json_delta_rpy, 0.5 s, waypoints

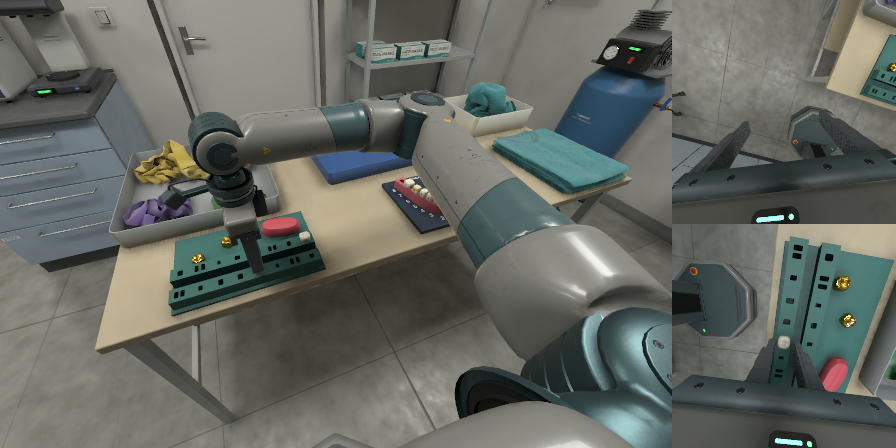R 518 -54 74, 1 0 -100, 99 -11 1, 33. L 440 423 264, 0 0 -100, 33 -94 0, 128. Base. Head -28 44. Camera 128 -36 516, 64 -34 -69, -46 -89 0

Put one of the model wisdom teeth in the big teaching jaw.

{"right": {"position": {"x": 0.0, "y": -1.0, "z": -24.1}, "rotation": {"roll": 0.0, "pitch": 0.1, "yaw": 0.0}}, "left": {"position": {"x": 0.1, "y": -0.1, "z": 0.0}}, "head": {"pan": 0.1, "tilt": 0.0}}
